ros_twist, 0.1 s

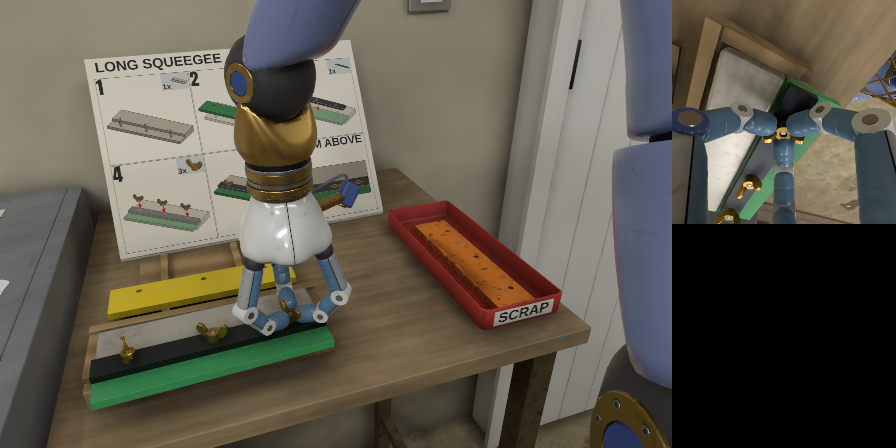R 430 -20 50, 0 0 -100, -95 32 0, 11, tips 0 -15 131, 11 5 131, -12 7 132. Base. Camera 57 170 381, 74 -49 -46, -57 -82 -2

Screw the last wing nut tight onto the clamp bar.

twist: {linear: {x: -0.003, y: -0.002, z: 0.008}, angular: {x: 0.00, y: 0.00, z: -1.64}}
gripper: {position: 0.000}
thumb: {thumb_x: 0.000, thumb_y: 0.000, thumb_z: 0.000}
index: {index_x: 0.000, index_y: 0.000, index_z: 0.000}
middle: {middle_x: 0.000, middle_y: 0.000, middle_z: 0.000}
cmd_vel: {linear: {x: 0.000, y: 0.000}, angular: {z: 0.00}}
